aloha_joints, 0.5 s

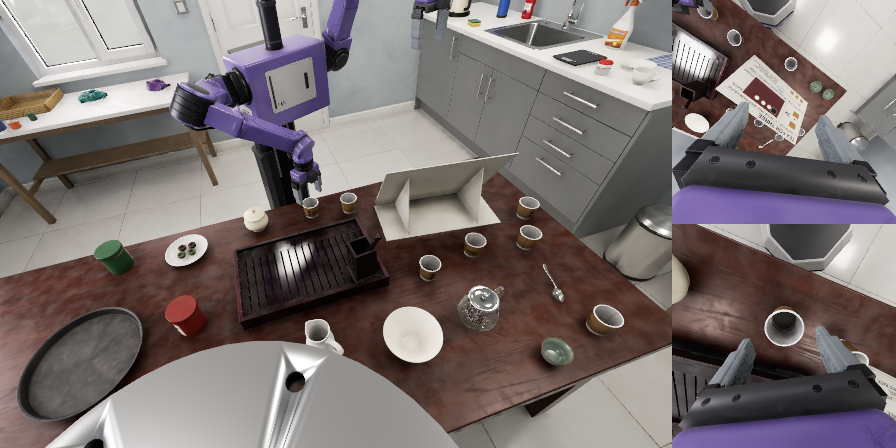R joints 115 36 42 129 -78 -62 95, 354 -142 104, 0 -1 -100, -12 99 -1, 86. L joints 159 2 5 62 37 -120 45, 529 232 559, 0 0 -100, 0 100 0, 94. Torso joints 781. Base. Camera 1144 -598 834, -58 41 -70, 64 76 -8
[2.778, 0.032, 0.096, 1.085, 0.648, -2.093, 0.783, 1.00, 2.003, 0.631, 0.729, 2.244, -1.353, -1.074, 1.658, 0.91, 0.781, 0.000, 0.000, 0.000]

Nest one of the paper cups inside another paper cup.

[2.778, 0.032, 0.096, 1.087, 0.647, -2.091, 0.782, 1.00, 1.988, 0.631, 0.726, 2.241, -1.375, -1.066, 1.658, 0.91, 0.781, 0.000, 0.000, 0.000]
